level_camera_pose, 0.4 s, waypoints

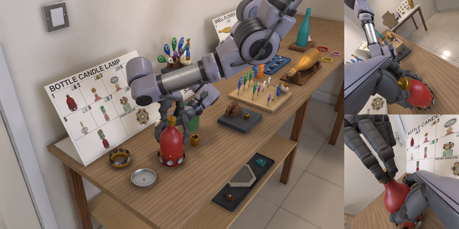R -4 652 860, -15 51 -85, -99 0 17, 73, tips 16 5 125, 25 93 127, 5 93 125, -15 90 122, -37 90 109. L -7 566 854, 0 100 1, -70 0 -71, 30, tips 16 -24 125, 22 -69 126, 5 -70 125, -12 -42 56, -28 -40 51. Base. Camera 742, 0 54 84, 100 1 0
R499663465485551415401500517073t500500500i500500500m500500500r500500500l500500500 L498641464500600501430500429030t500500500i500500500m500500500r500500500l500500500 B500500500

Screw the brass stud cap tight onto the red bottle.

R499663465485550415401500517058t501529497i501487501m500488499r499496500 L499642464500600500493500400035t499503500i500498500m500497500r500500501l500501501
